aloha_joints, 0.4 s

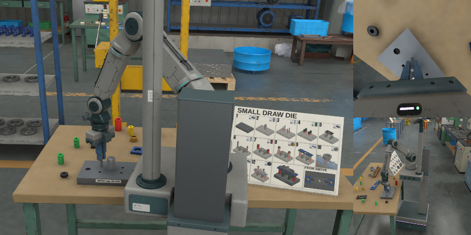R joints -56 46 9 110 -16 25 15, 277 426 76, 0 0 -100, 89 -47 0, 9. Torso joints 615. Base. Camera -1068 -55 809, 92 13 -37, 15 -99 3
[-0.969, 0.806, 0.164, 1.921, -0.286, 0.431, 0.257, 0.08, 0.615, 0.000, 0.000, 0.000]

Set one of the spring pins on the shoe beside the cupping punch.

[-0.969, 0.821, 0.162, 1.915, -0.288, 0.423, 0.256, 0.00, 0.615, 0.000, 0.000, 0.000]
